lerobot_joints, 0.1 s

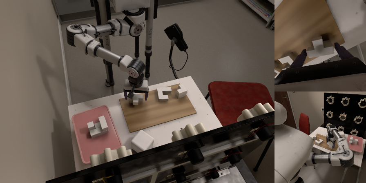R joints 76 103 -86 118 -76 87 63, 645 -110 50, -1 1 -100, -35 -94 -1, 93. Torso joints 479. Base. Camera 1216 -295 902, -57 19 -80, 30 95 1
{"j1.pos": 75.9, "j2.pos": 103.3, "j3.pos": -86.4, "j4.pos": 118.5, "j5.pos": -75.8, "j6.pos": 86.9, "j7.pos": 63.2, "grip.pos": 85, "t1.pos": 479.3, "forward.pos": 0.0, "left.pos": 0.0, "turn_left.pos": 0.0}

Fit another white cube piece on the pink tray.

{"j1.pos": 75.9, "j2.pos": 103.3, "j3.pos": -86.4, "j4.pos": 118.5, "j5.pos": -75.7, "j6.pos": 86.9, "j7.pos": 63.2, "grip.pos": 61, "t1.pos": 479.3, "forward.pos": 0.0, "left.pos": 0.1, "turn_left.pos": 0.0}
